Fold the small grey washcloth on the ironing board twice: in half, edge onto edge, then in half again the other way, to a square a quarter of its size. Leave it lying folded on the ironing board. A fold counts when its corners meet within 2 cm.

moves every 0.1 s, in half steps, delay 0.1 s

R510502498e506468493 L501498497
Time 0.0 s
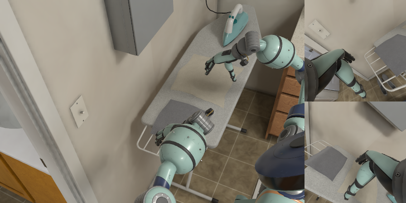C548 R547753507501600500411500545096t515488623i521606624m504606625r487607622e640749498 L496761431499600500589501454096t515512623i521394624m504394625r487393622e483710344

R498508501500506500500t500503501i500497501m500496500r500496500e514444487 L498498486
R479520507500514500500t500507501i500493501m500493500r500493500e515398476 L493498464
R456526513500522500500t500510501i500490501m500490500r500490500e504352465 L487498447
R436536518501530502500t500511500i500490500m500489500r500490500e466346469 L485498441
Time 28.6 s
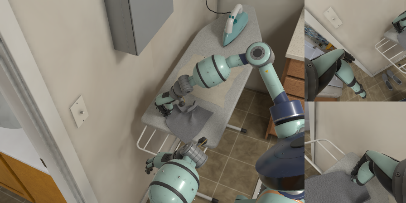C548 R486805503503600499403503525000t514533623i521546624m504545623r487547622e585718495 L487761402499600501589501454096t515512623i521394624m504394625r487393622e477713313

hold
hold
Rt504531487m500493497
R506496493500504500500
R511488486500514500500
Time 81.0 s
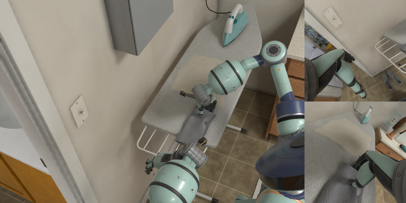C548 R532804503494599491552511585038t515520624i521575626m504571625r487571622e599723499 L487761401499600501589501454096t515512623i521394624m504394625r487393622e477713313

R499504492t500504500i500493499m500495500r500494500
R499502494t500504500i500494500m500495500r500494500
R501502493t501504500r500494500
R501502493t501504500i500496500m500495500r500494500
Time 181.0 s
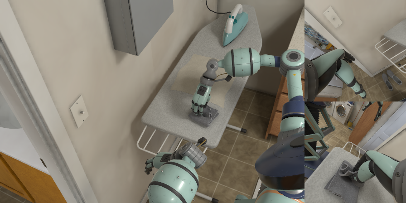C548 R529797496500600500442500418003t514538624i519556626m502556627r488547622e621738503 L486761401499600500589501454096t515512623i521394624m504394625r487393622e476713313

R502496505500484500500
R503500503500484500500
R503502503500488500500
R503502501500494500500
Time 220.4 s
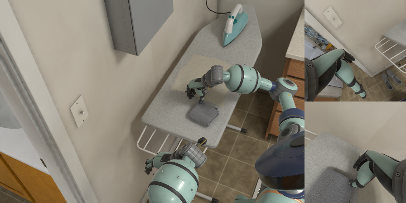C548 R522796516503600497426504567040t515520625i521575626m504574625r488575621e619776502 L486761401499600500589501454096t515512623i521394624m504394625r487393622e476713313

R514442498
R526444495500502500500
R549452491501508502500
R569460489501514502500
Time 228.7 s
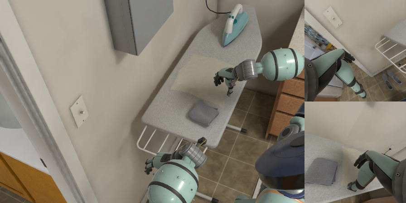C548 R554775510497600503447496584060t515509625i521584626m504584625r487584621e655725483 L486761401499600500589501454096t515512623i521394624m504394625r487393622e476713313

R535470495497500497500
R519486498
hold
R504498500
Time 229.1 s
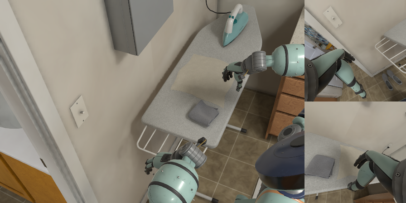C548 R561768509499600500446499584060t515509625i521584626m504584625r487584621e661722477 L486761401499600500589501454096t515512623i521394624m504394625r487393622e476713313

hold
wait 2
R506500499
hold
hold
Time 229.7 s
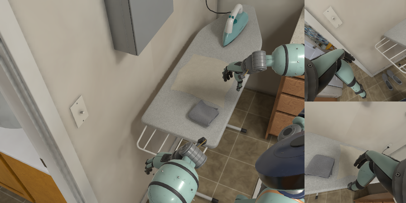C548 R561768509500600500447500585060t515509625i521584626m504584625r487584621e661722476 L486761401499600500589501454096t515512623i521394624m504394625r487393622e476713313

hold
R482510499500494500500t500502500i500497500m500496500r500496500
R458524499499488498500t500504500i500495500m500495500r500495500
R436540500497484497500m500495500r500495500
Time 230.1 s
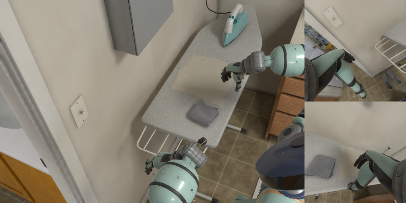C548 R559770509500600500444500583058t515510625i521583626m504582625r488583621e660723478 L486761401499600501589501454096t515512623i521394624m504394625r487393622e476713313

R430544501499482498500t500504500i500496500m500496500r500496500e412584592
R447536499499486498500t500504500r500498500e427588576
R471522498500490500500t500502500m500499500
R486516498500492500500t501510499i500494499m500497499
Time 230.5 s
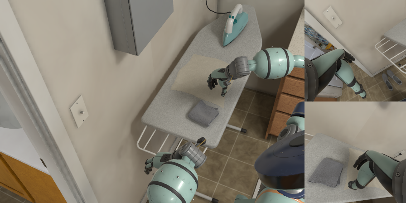C548 R545778510502600498436503577048t515515625i521578626m504578625r488578621e647733491 L486762402499600500589501454096t515512623i521394624m504394625r487393622e476713313

R490518502t500500499i500499500m500499500e446616546
R486518502500494500500t500500499m500501500e429654547
R480520500498492501500t500496500m500501500e416654538
R473526499497488499500m500501500
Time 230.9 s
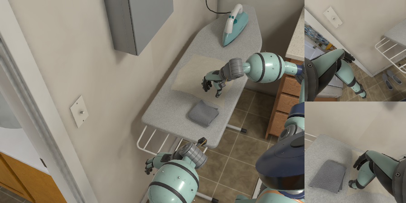C548 R539780510502600498432503574045t515517624i521576626m504577625r488578621e640748498 L486761401499600501589501454096t515512623i521394624m504394625r487393622e476713313

R462530497500484500500
R463530497500488500500
R475530498
R487530499
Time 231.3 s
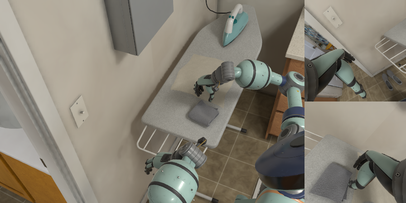C548 R531787509503600497426504567046t515516624i521577626m504577625r488578621e627768502 L486761401499600501589501454096t515512623i521394624m504394625r487393622e476713313

R494532501
R500534500
R504534500
R504532500
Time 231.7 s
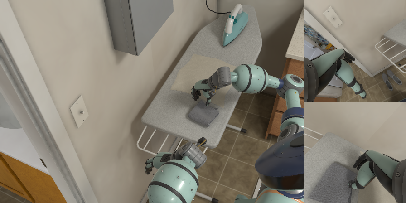C548 R529794509503600497426504567046t515516624i521577626m504577625r488578621e626771501 L486761401499600500589501454096t515512623i521394624m504394625r487393622e476713313

R504530500
R506520499
R507508501
hold
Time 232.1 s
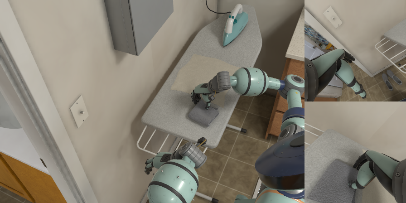C548 R529799509503600497426504567046t515516624i521577626m504577625r488578621e628772501 L486761402499600500589501454096t515512623i521394624m504394625r487393622e476713313

hold
R504498500t500501500i500498500m500499500r500499500
R503498501t500504500i500495500m500496500r500496500
R503500503t500508500i500492500m500492500r500492500
R503500503t500511500i500490500m500490500r500490500
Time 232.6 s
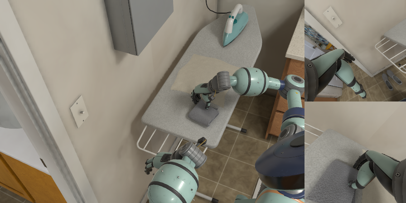C548 R529799510503600497426504567044t515517624i521575626m504576625r488577621e628772501 L486761401499600500589501454096t515512623i521394624m504394625r487393622e476713313

R503500503t500511500i500494500m500489500r500489500
R503498503t500509500i500494500m500495500r500495500
R503498503t500503500i500495500m500495500r500495500
R503498501t500503500
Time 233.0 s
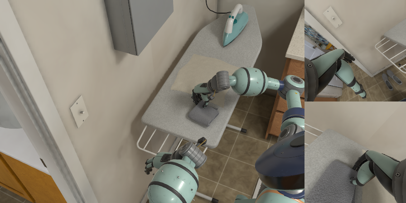C548 R528799510503600497426504567021t515529624i521566626m504564625r488565621e627772501 L486761401499600500589501454096t515512623i521394624m504394625r487393622e476713313

R503500501t500505499i500496499r500494500
R502500504t500499500i500499500r500499500
Rt500501500i500498500r500499500
R503498503t499499501i500501500r500502500
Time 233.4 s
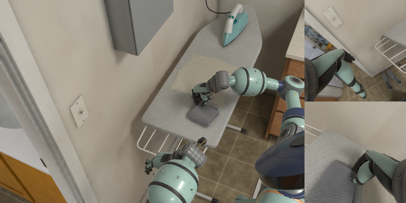C548 R527799511503600497426504567013t516533624i521561625m504562625r488561621e626773501 L486761401499600500589501454096t515512623i521394624m504394625r487393622e476713313

R503498503r500501500
R503498503
hold
hold
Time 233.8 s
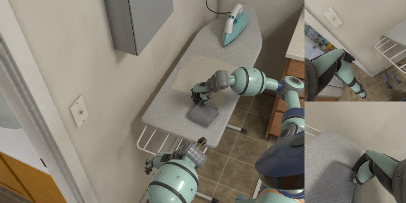C548 R527799511503600497426504567015t515532625i521561625m504562625r488562621e626773501 L486761401499600500589501454096t515512623i521394624m504394625r487393622e476713313

hold
R503500501t500505500i500497500m500497500r500497500
Rt500506500i500496500m500495500r500495500
R503500501t500506500i500496500
R503500503t500506499i500495500m500495500r500495500
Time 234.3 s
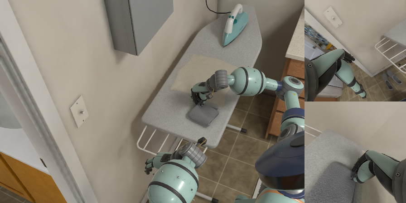C548 R527799512503600497426504567008t515536625i521559625m504558625r487559622e625774501 L486761401499600500589501454096t515512623i521394624m504394625r487393622e476713313

R502500504t500506499i500495500m500495500r500495500
Rt500506500i500495500m500495500r500495500
R503500501i500494500m500495500r500495500
R503500503t500508499i500493499m500494499r500495500
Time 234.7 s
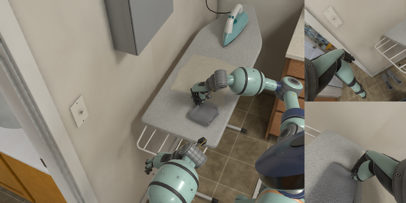C548 R526799512503600497426504567001t515538626i521556626m504554626r487553622e624774501 L486761401499600500589501454096t515512623i521394624m504394625r487393622e476713313

R503500503t500503499i500491498m500493499r500495500
R503500503t501512496i499492497m500496498r500496500
R503500501t502525491i498486495m501493496
Rt504537484i497480491m501490494
